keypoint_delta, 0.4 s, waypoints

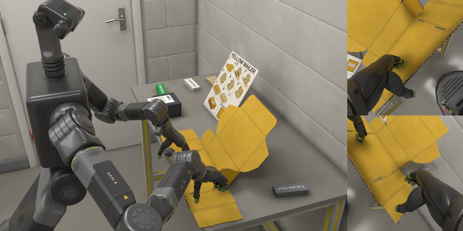R 87 925 1033, 1 100 1, 75 -1 66, 80, tips 15 -1 124, 21 94 125, 4 95 125, -12 95 122, -28 96 107. L -35 973 1293, -24 97 0, -97 -24 0, 86, tips 15 4 124, 21 -97 125, 4 -97 125, -12 -98 121, -28 -97 106. Base. Camera 1802, -1 51 86, 100 3 0

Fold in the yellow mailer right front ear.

R461490450494499497502501503t500500500i501500500m500500500r500500500l500500500 L501508500488494500495503500t500500500i500499499m499494501r500500500l500499500 B500500500
